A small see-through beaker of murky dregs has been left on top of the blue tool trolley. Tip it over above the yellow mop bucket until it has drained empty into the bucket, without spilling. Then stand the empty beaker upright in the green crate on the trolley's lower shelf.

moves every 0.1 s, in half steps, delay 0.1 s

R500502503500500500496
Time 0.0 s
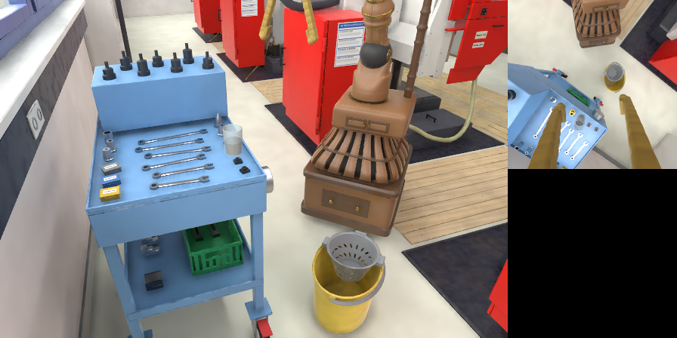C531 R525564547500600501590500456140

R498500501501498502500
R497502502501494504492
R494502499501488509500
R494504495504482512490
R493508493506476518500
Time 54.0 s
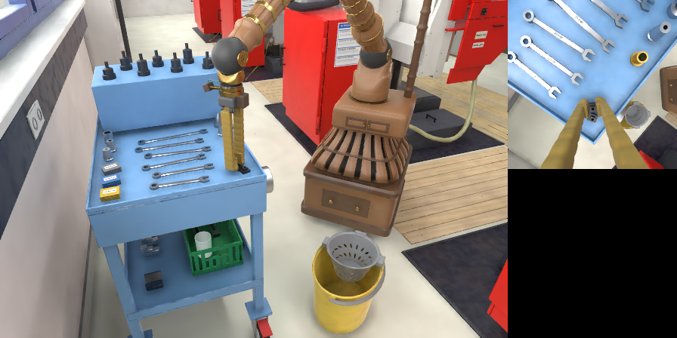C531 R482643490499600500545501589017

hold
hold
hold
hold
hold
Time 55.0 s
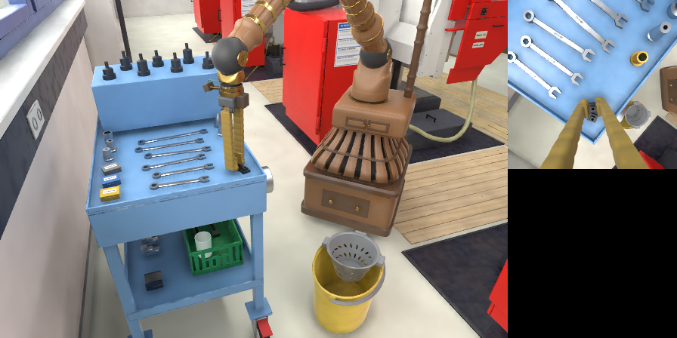C531 R482643490499600500545501589017

hold
hold
hold
hold
hold
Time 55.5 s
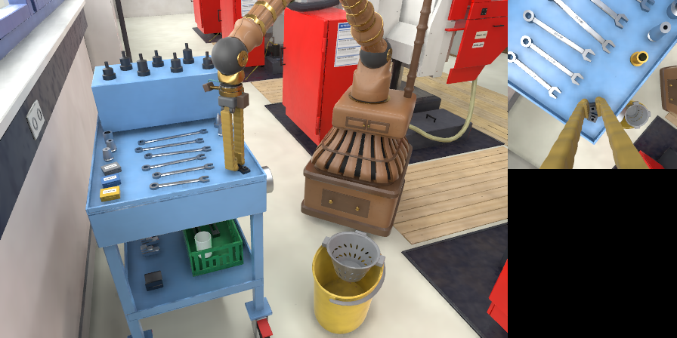C531 R482643490499600500545501589017

hold
hold
hold
R500504503
R499502506
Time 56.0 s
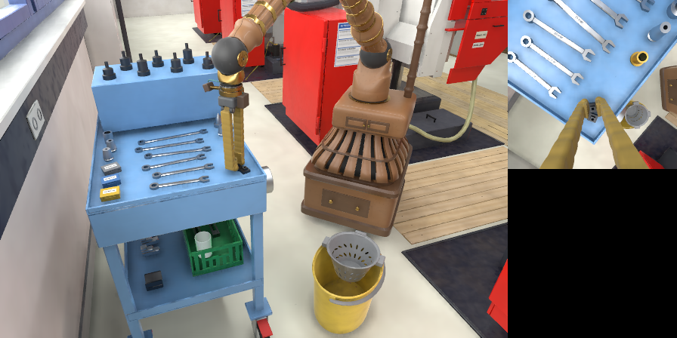C531 R482643490499600500545501589017

R499502508
R498504511500498500500
R498504514500490500500
R499504516500482500500
R499504516500470500500
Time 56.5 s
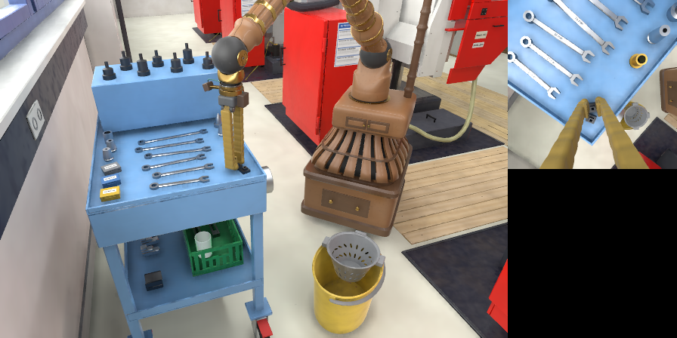C531 R482643492499600500542501591017

R499504516502462499500
R499504516502454499500
R499504516500450500500
R498504514500450500500
R498504514500450500500
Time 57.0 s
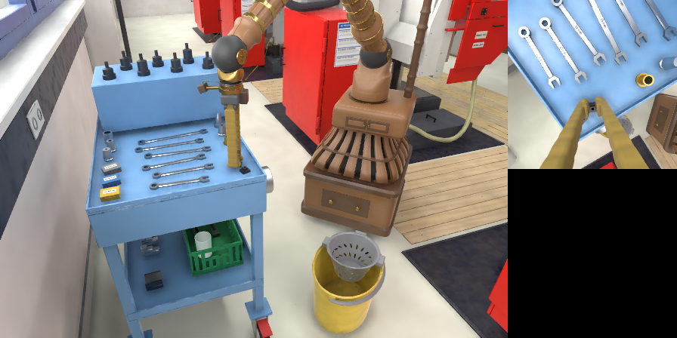C531 R482643496499600500502500600017

R499504513500454500500
R501504512500462500500
R500504510500472500500
R499504508500482500500
R499504506502490499500
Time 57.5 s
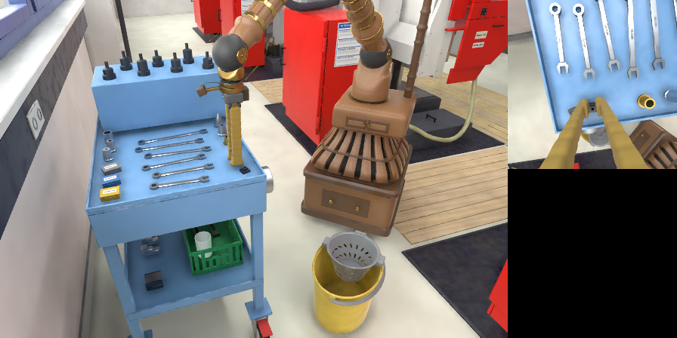C531 R482643497499600499469501595018

hold
hold
R501500504
hold
R500502503
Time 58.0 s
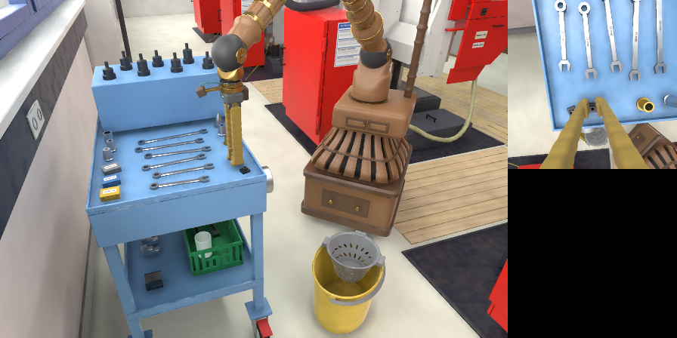C531 R482643498500600500465500594017

hold
R498502501500500500509
hold
hold
hold
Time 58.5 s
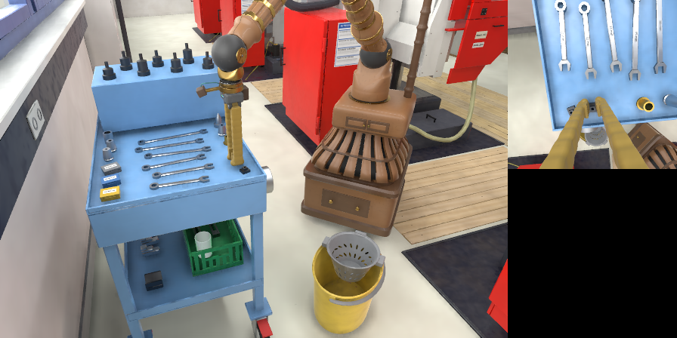C531 R482643498500600500464500593017

hold
hold
hold
R498498504
R498492504498500501513
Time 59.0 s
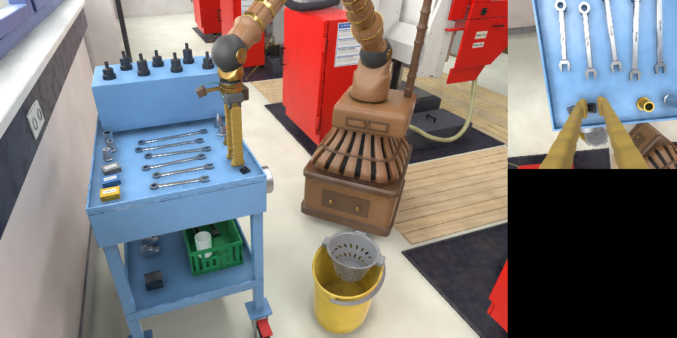C531 R482643498500600500465500593026

R500476503
R501460504500500500526
R506444508
R513432515500500500526
R526424523
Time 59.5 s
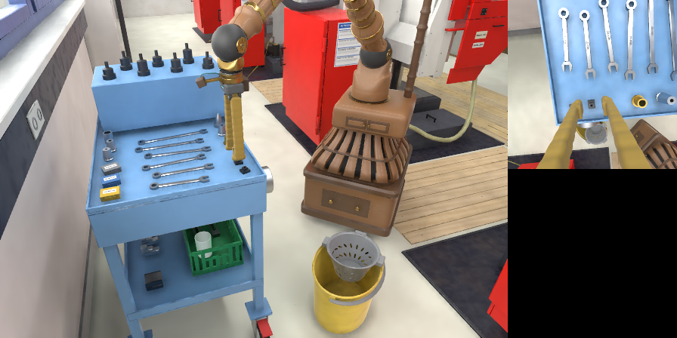C531 R483635498500600500465500593056

R537424530500500500520
R544432537
R552446544502500499512
R551462542
R544474537
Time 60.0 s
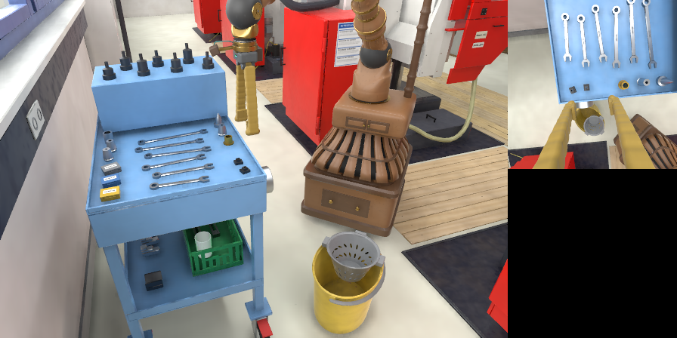C531 R493616507499600499465500593089

R532486526
R520492518
R510498510
hold
hold
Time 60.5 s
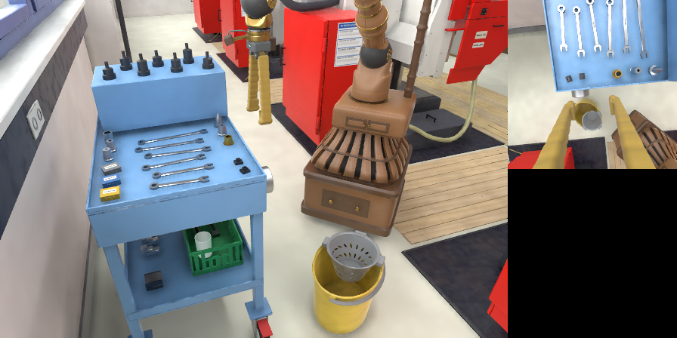C531 R501612513499600500465500594090

hold
hold
hold
hold
hold
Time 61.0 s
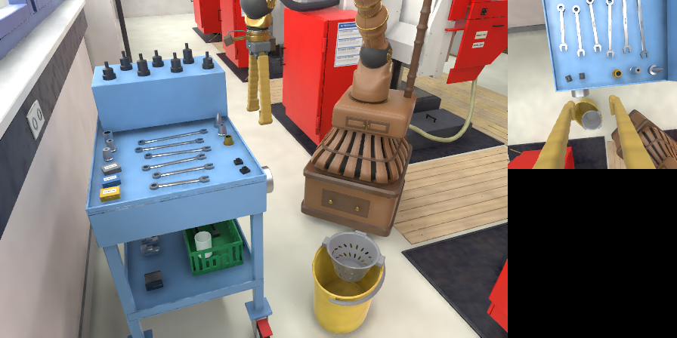C531 R501612513500600500465500593090

hold
hold
hold
hold
hold
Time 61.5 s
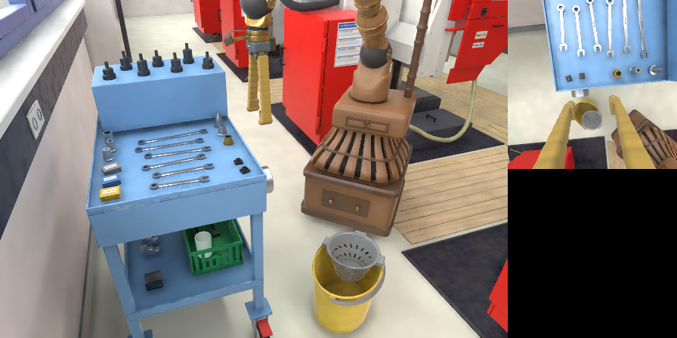C531 R501612513500600500465500593090

hold
hold
hold
hold
hold
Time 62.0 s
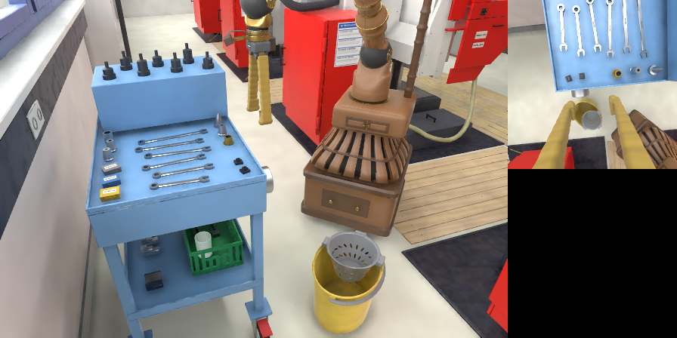C531 R501612513500600500465500593090

done
